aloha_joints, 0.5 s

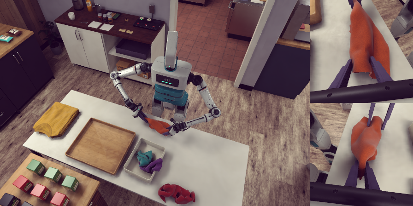R joints 43 65 -76 117 94 -43 -54, 342 -119 32, 1 67 -74, 100 -2 0, 17. L joints 46 47 -67 103 88 -64 -57, 391 87 25, -10 -56 -82, -98 18 0, 57. Torso joints 398. Base. Camera 1416 381 1721, -59 -23 -77, -36 93 -1
[0.798, 0.816, -1.169, 1.794, 1.542, -1.119, -0.998, 0.45, 0.755, 1.127, -1.319, 2.037, 1.637, -0.750, -0.946, 0.13, 0.398, 0.000, 0.000, 0.000]

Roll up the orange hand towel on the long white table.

[0.799, 0.817, -1.169, 1.797, 1.539, -1.119, -0.996, 0.34, 0.757, 1.124, -1.318, 2.031, 1.645, -0.758, -0.958, 0.08, 0.398, 0.000, 0.000, 0.000]
